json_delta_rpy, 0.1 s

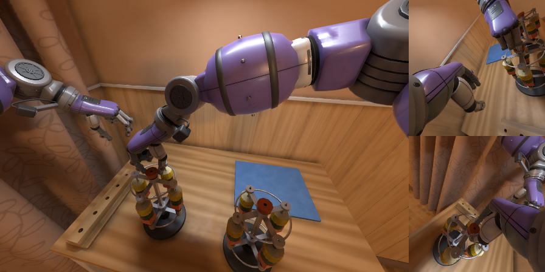R 387 136 237, 0 0 -100, 4 100 0, 15, tips 15 27 125, 15 68 125, 7 45 70, -10 41 63. L 514 276 262, 13 -10 -99, -36 92 -14, 39, tips 15 -20 124, 24 -74 125, 7 -74 125, -10 -40 66. Base. Camera 120 0 529, 82 0 -57, 0 -100 0

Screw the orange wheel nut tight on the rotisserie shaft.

{"right": {"grip": 0.22, "thumb": {"thumb_x": -0.5, "thumb_y": -1.8, "thumb_z": 0.3}, "index": {"index_x": 0.0, "index_y": 1.5, "index_z": 0.0}}}
